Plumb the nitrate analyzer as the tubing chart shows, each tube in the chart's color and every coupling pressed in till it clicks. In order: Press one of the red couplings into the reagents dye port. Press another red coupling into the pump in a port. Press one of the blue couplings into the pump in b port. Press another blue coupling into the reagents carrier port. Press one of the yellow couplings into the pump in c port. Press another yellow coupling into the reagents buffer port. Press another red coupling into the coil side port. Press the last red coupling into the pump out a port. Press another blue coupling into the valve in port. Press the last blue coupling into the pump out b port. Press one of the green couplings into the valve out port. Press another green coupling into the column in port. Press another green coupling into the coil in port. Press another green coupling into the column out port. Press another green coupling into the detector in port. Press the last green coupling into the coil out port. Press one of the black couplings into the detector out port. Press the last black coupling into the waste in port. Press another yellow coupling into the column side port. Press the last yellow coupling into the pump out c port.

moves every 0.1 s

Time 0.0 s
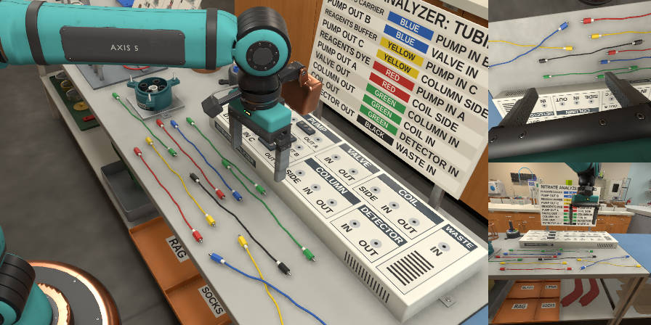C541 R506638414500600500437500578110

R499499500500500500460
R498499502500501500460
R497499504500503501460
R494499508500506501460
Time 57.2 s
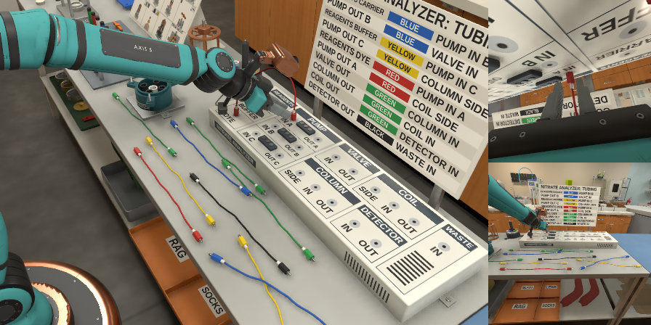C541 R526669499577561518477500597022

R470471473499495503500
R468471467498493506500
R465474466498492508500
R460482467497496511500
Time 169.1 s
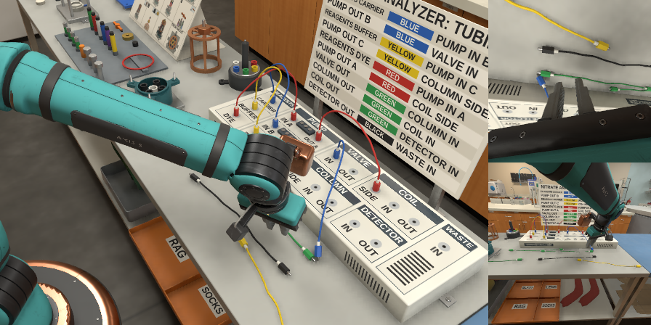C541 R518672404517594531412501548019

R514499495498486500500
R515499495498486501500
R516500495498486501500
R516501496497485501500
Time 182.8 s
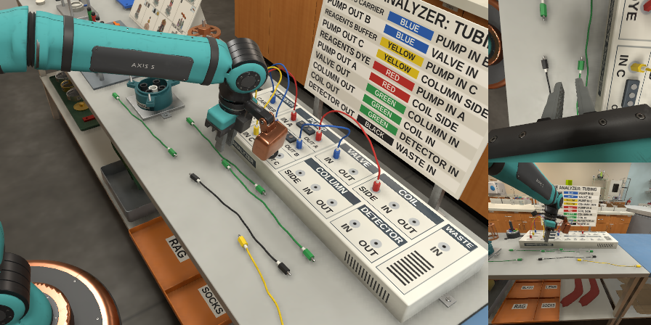C541 R489669464480596518568501573020

R503511510510516509500
R502513511510516508500
R501514512510515508500
R498517512510513507500
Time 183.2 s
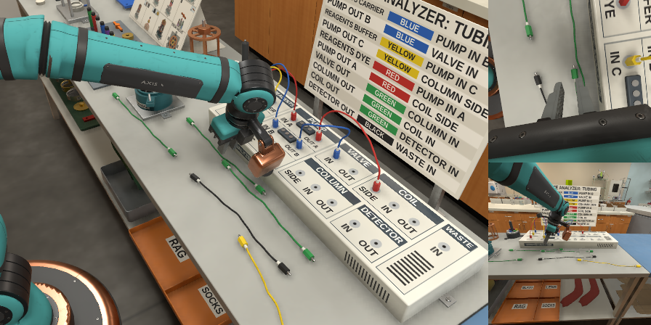C541 R490674468475591534581501558020

R497520513509510506500
R497520511508507505500
R497516508506505503500
R498510505
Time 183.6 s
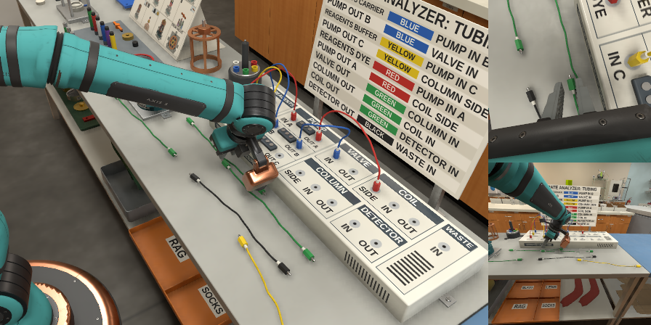C541 R490681472473585546587501549020

R498503502501502500500
hold
hold
R499499500
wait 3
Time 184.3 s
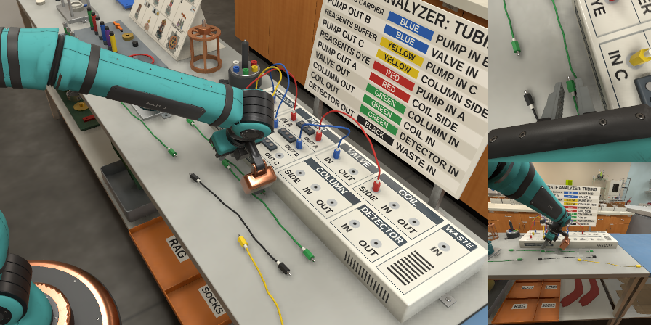C541 R490683473474584547588501548020

R499499500
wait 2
R499501500
R499502500501499500500
R499505500
R498507500500499500500
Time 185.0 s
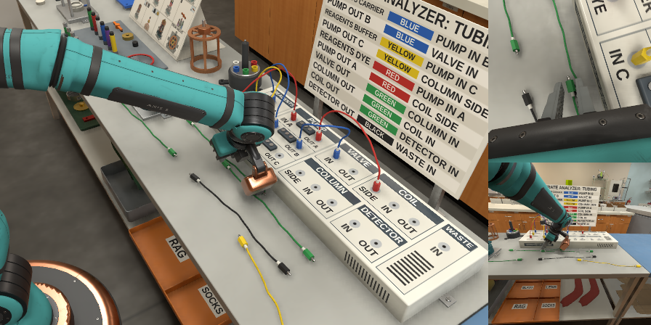C541 R490684473473584548587500548020

R498510500500499500500
R498511500500498500500
R499510500
R499508500
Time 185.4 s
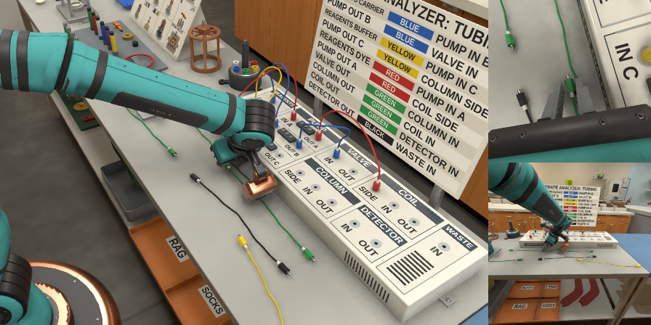C541 R490688473472584547587501550020

R499506500
R499504500500499500500
hold
hold
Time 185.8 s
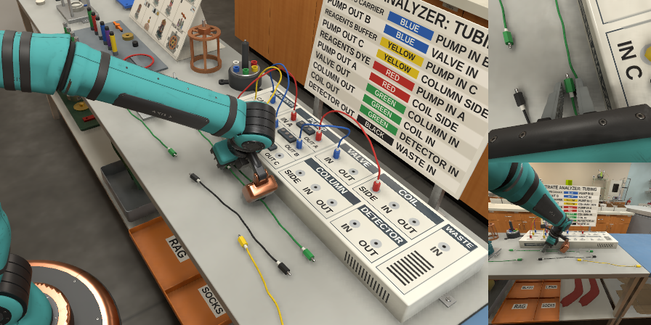C541 R490689473472584547586500551020

hold
R498501500500500500480
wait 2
R499501500
hold
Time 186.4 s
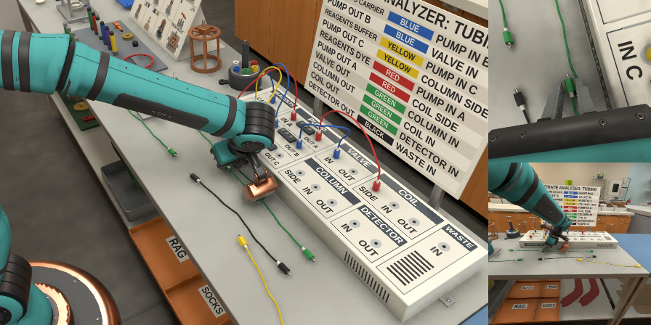C541 R490689473472584547586500551019

hold
hold
hold
R498501500
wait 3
R498496500498500500500
R498491499497499499500
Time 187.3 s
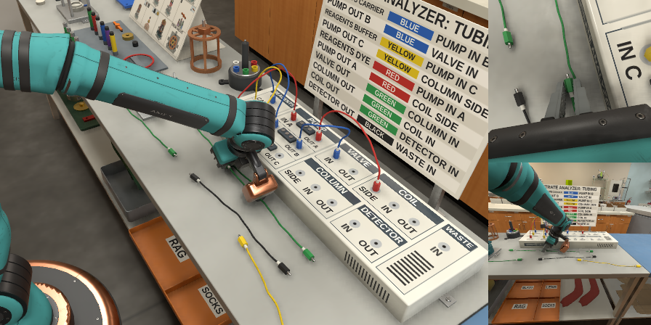C541 R490689473472584546586501551013

R498482498495499498500
R499474497494498496500
R500466496492497495500
R501461495490495493500
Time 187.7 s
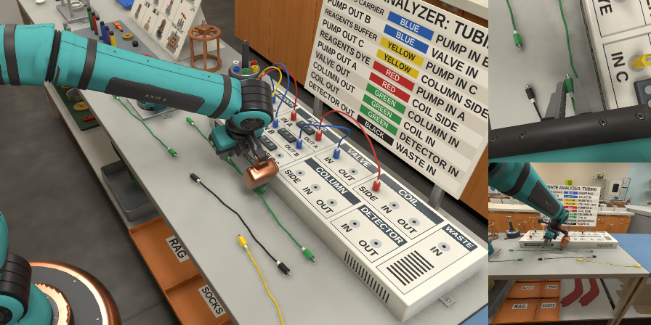C541 R490680471475589538585501553013

R504460493488493491500
R506462491487491490500
R508467489487489490500
R509471488488488491500
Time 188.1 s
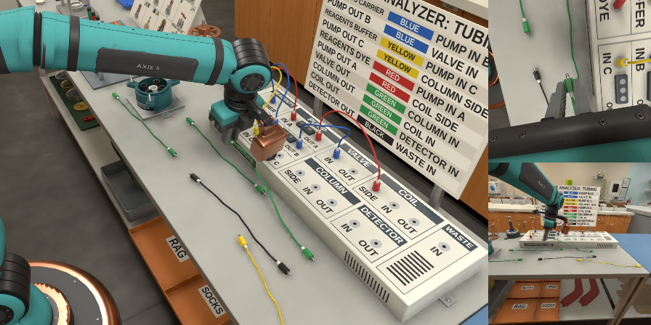C541 R492667468483596521578500563013

R510474489489487491500
R511476490490486491500
R511478489490485490500
R511479489491484490500
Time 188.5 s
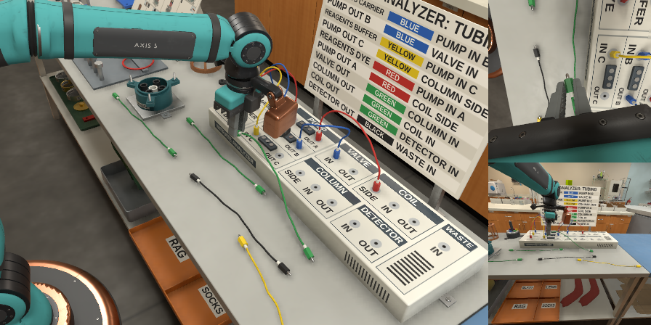C541 R497658464492600506565501576013

R511482488491484490500
R513484487492484490500
R514486486493484490500
R515487486494484490500
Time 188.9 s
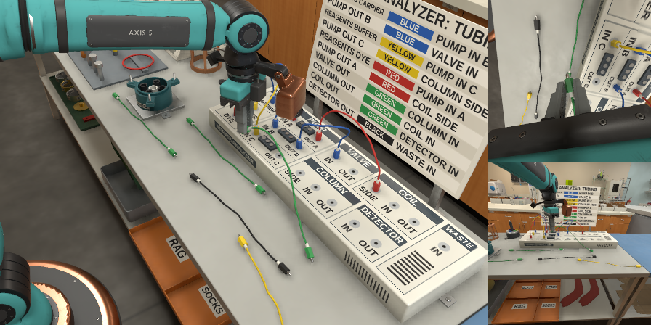C541 R502653459504600496548501588013

R515489486496484489500
R515491486497484488500
R515491486498484488500
R515491486498484488500
